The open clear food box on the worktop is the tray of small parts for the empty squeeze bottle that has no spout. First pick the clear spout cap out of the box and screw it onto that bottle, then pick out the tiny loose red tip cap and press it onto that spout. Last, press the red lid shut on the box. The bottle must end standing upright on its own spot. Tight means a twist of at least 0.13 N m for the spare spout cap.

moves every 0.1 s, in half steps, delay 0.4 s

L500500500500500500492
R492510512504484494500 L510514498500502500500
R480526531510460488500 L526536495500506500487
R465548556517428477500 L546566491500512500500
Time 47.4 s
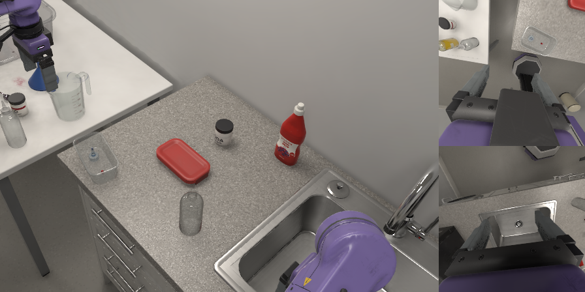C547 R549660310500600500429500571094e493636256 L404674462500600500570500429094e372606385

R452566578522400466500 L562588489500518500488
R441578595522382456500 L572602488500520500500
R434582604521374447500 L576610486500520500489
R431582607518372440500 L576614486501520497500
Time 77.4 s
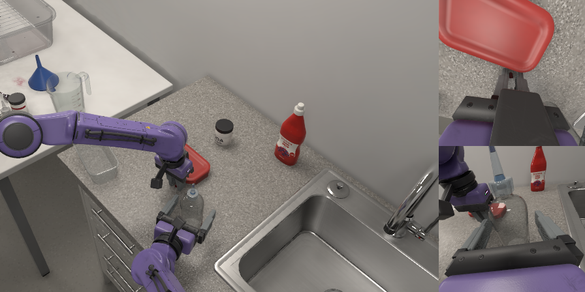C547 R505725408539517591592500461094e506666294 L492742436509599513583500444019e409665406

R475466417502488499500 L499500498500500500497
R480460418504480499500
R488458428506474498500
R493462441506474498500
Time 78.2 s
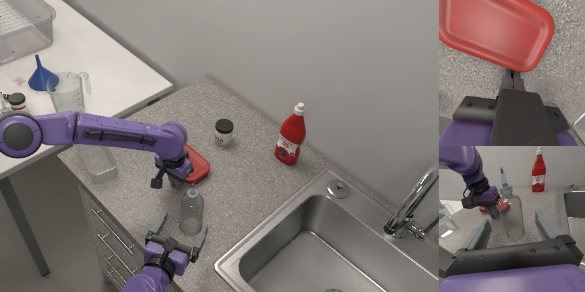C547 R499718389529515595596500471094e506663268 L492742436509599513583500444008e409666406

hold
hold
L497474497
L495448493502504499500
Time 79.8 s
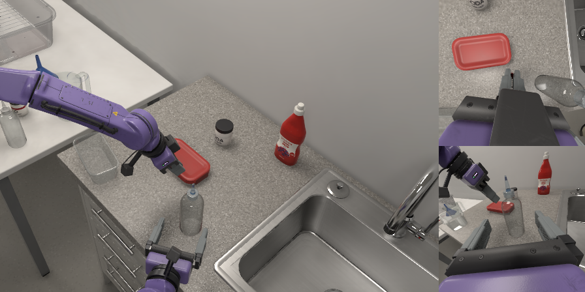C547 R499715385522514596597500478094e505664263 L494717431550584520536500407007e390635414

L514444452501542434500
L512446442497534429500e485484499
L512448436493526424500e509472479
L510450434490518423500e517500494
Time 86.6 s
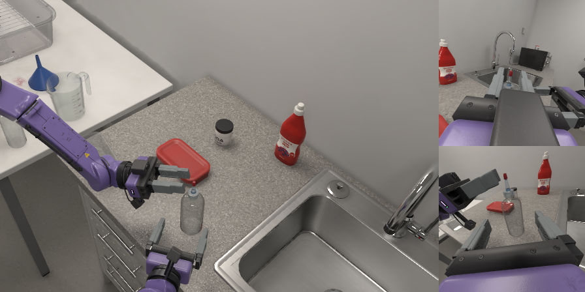C547 R499715385522514596597500478094e505664263 L496695406597484480480504402034e380650429

L483526581552482587500
L480526584550486588500
L479532587549492591500
L482542588547498591500
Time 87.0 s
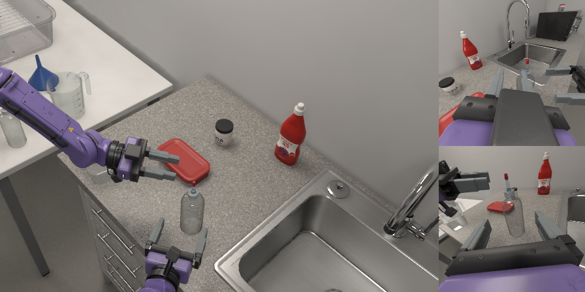C547 R499715385522514596597500478094e505664263 L492699417597526495487529405034e376630420

L484554589543504593500e559540497
L484564589538514595500
L487574584526522591500
L488586577511528586500
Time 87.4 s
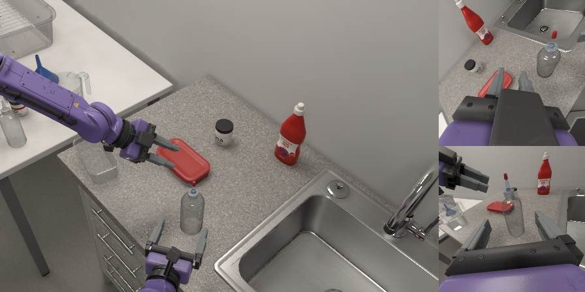C547 R499715385522514596597500477094e505664263 L490704431574567512473545415034e379622411

L490594564501526570500
L492594541496518546500
L494580519
L498550505
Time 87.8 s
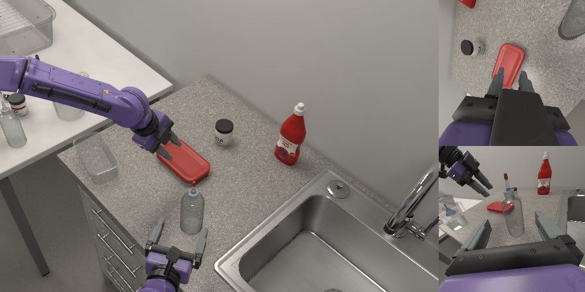C547 R499715385522514596597500477094e505664263 L488715445535591521443538427034e392636413

hold
hold
L500502500500500500500
hold
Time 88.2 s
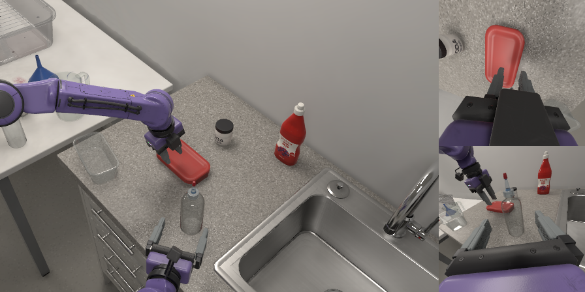C547 R499715385522514596597500477094e505664263 L487728450517597517431524432034e401652413

hold
L498516501
L498530501
L498542501
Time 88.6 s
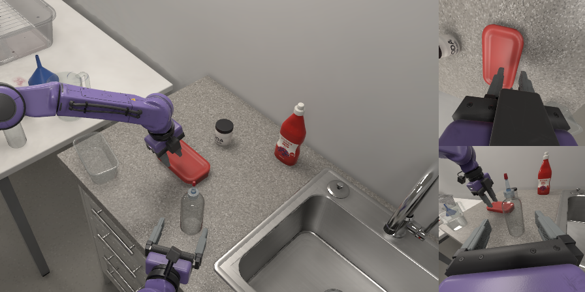C547 R499715385522514596597500478094e505664263 L487729450517597517431524432034e401653413

L501544502
L500538500
L500528500
hold
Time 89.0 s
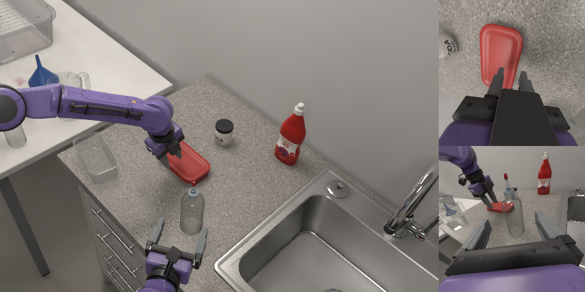C547 R499715385522514596597500478094e505664263 L487733450517597517431524432034e402655413

L500508500
hold
hold
hold
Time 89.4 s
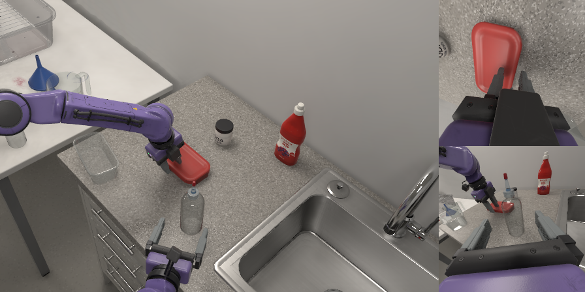C547 R499715385522514596597500478094e505664263 L487738450517597517431524432034e403658413

hold
L499498498500500500494
hold
L498500501500500500494
L498500501
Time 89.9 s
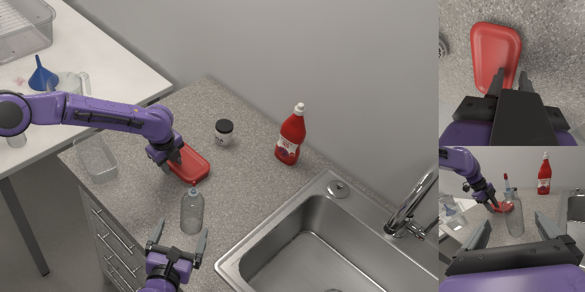C547 R499715385522514596597500478094e505664263 L487739450517597517431524432034e403658413

L498502501500500500494
hold
L500502500500500500494
hold
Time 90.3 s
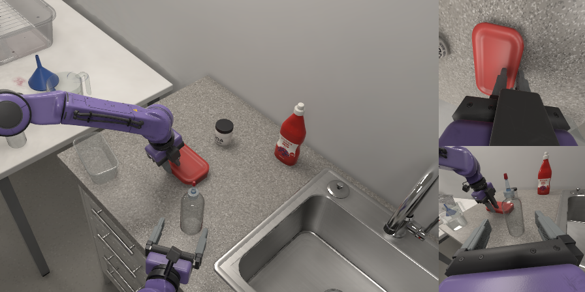C547 R499715385522514596597500478094e505664263 L487738450517597517431524432023e402658413

L500502500500500500496
hold
L500502500500500500496
hold
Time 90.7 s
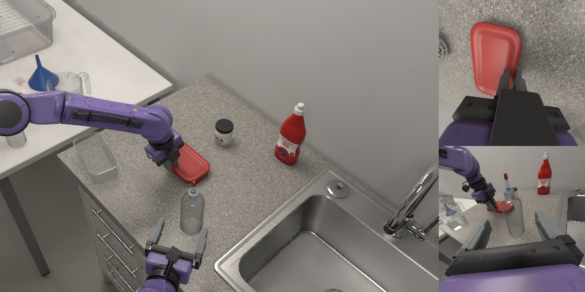C547 R499715385522514596597500478094e505664263 L487738450518597517431525432013e402657413

hold
L500478500
L500452500
L496416501
L485396499500502500500
L460396496499504498500
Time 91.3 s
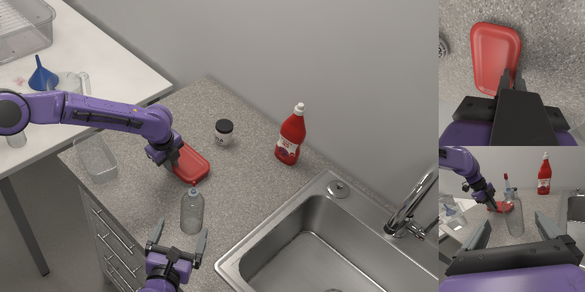C547 R499715385522514596597500478094e505664263 L487738450517597517431525432012e402657413

L431412494501508497500e419402524
L403440492502510495500
L387464489502510495500
L377482486502512493500
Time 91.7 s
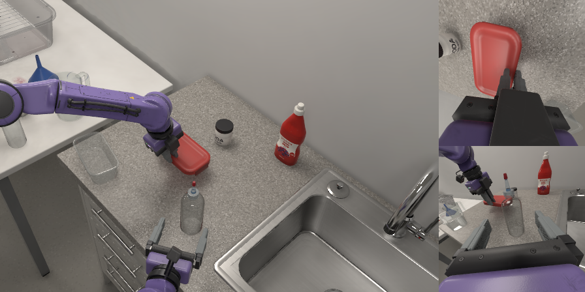C547 R499715385522514596597500478094e505664263 L485724450518597518431525432012e398647414

L377490484500512494500
L375496487500512494500
L375500487500512494500
L375508487500512494500
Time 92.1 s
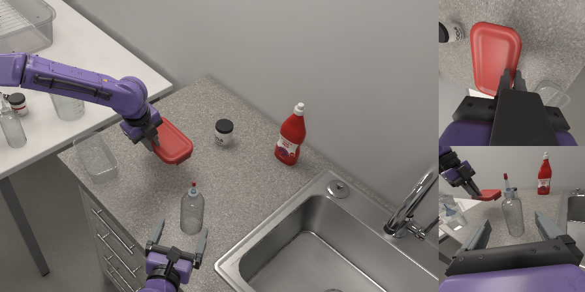C547 R499715385522514597597500478094e505664263 L469716449522596518428529437012e381631418

L375516487500512494500e378484510
L377526486500512494500e379496507
L382532487500512494500e381506506
L395532488500510494500e394512501
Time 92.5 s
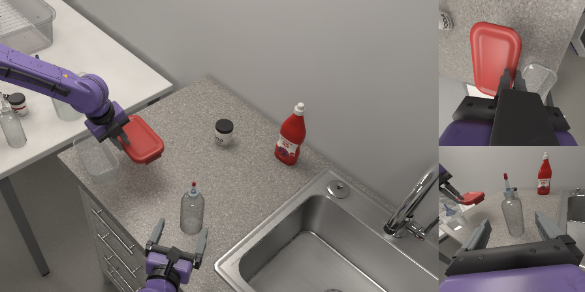C547 R499715385522514597597500478094e505664263 L449715447528595517426532442012e361624420

L412526488500508496500e412514499
L443518491e442510498
Le472506500
hold
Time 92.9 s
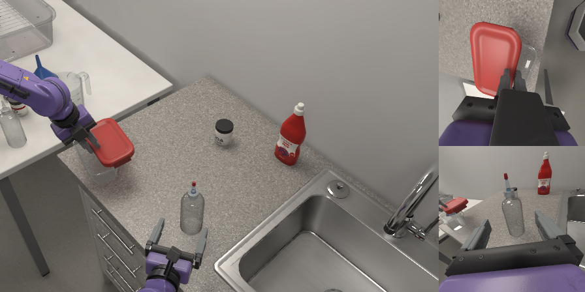C547 R499715385522514597597500478094e505664263 L429719446533593515423536447012e342623421

hold
hold
hold
L498506501
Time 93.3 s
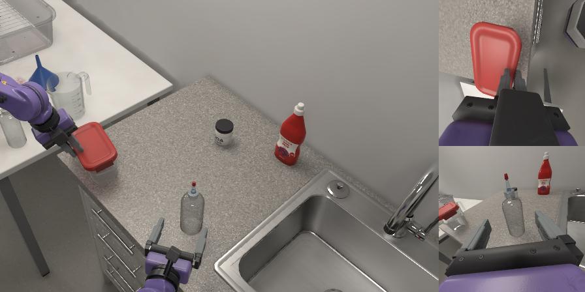C547 R499715385522514596597500478094e505664263 L422721445534593515423537448012e335625421

L498514501
L500522500
L500524500
L500520500
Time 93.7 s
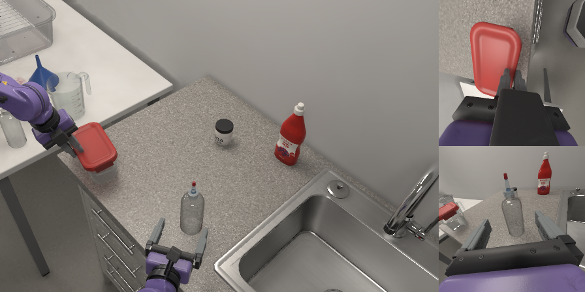C547 R499715385522514596597500478094e505664263 L422722445534593515423536448012e335625421

L500514500
L503506501
L505502502
L506500504
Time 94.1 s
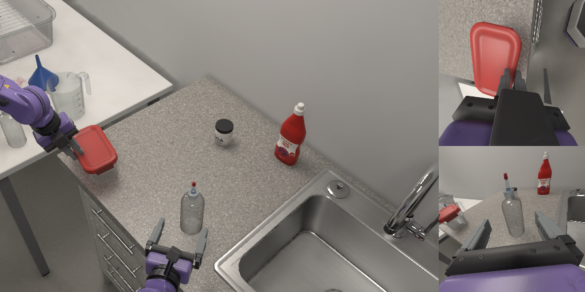C547 R499715385522514596597500478094e505664263 L422725445534593515423536448012e337625422

L506500504
L505500502
L506500498
hold
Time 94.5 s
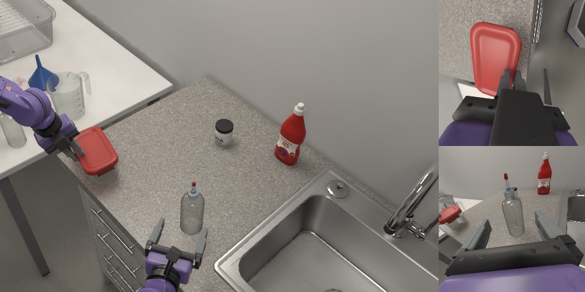C547 R499715385522514596597500478094e505664263 L423726445534593515423536448012e338625423

L504500494
L503500497501500504500
L501500497505500507500
L503502501505500513500
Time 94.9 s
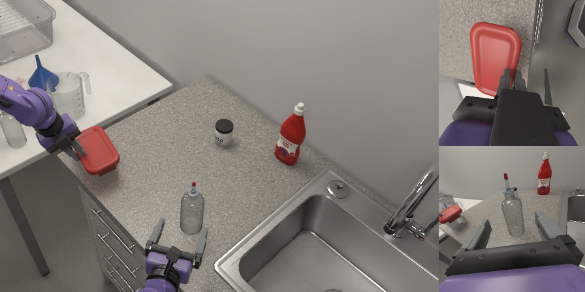C547 R499715385522514596597500478094e505664263 L424726445534593515423536448012e339625423

L503502501502500516500
L503502501497500516500
L503502501493500515500
L503502501490500514500
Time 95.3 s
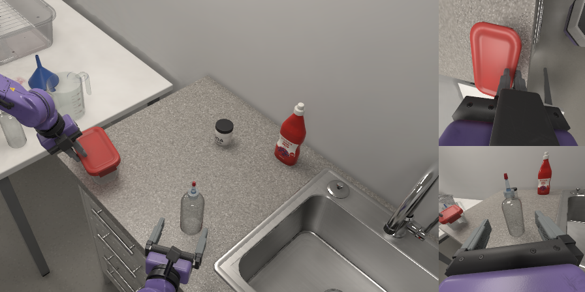C547 R499715385522514596597500477094e505664263 L424726445531594516422535449012e342624422

L501502502492500514500
L503502501495500508500
hold
hold
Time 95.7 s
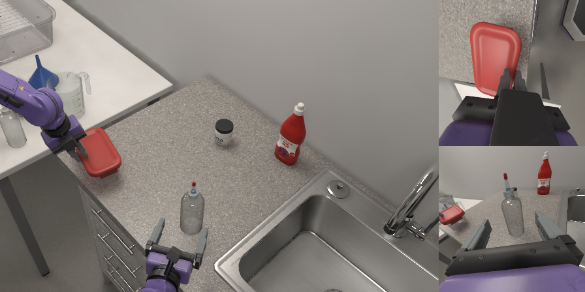C547 R499715385522514596597500477094e505664263 L424727445522597514419526448012e346624423

hold
hold
L498500501500500500515
L500500500500500500509
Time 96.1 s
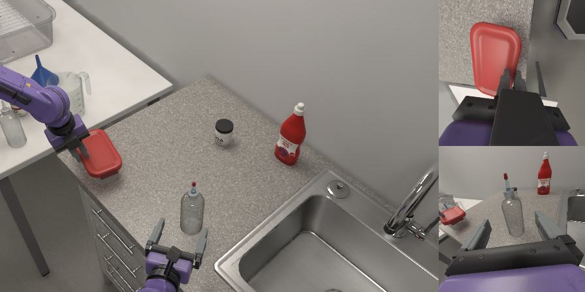C547 R499715385522514596597500478094e505664263 L425727445518598512418522447012e348625423

hold
hold
hold
hold
L501478502499500503500
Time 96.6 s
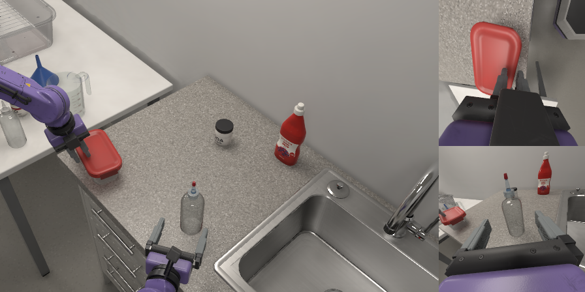C547 R499715385522514596597500478094e505664263 L425727445518598512418522447021e348625423

L507460506498500505488
L524458519491498516500
L541476529486498525492
L549502533481500529500
L547518527481502524500
L532520518487502516500
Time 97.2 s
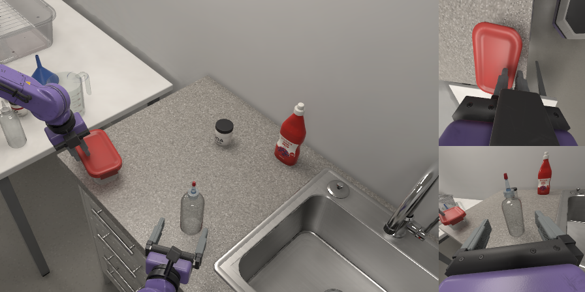C547 R499715385522514596597500478094e505664263 L425724446517598511418520447008e348625423

hold
hold
hold
hold
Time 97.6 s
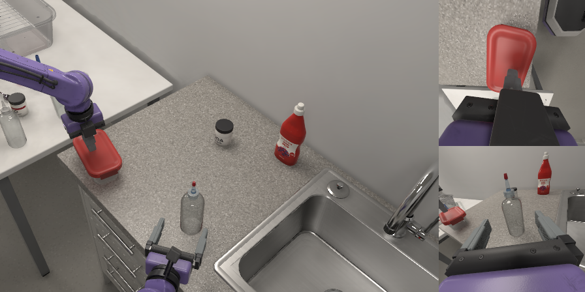C547 R499715385522514596597500477094e505664263 L433723451502600502416503446000e362630426

hold
L500506500
L499512498500498500500
L497522499
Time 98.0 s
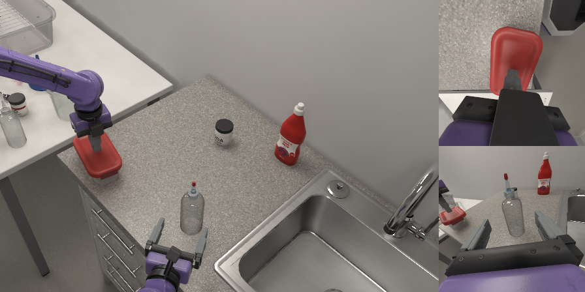C547 R499715385522514596597500478094e505664263 L434724451500600500416500446000e363631426

L499526498
L500528500
L500524500
L500526500
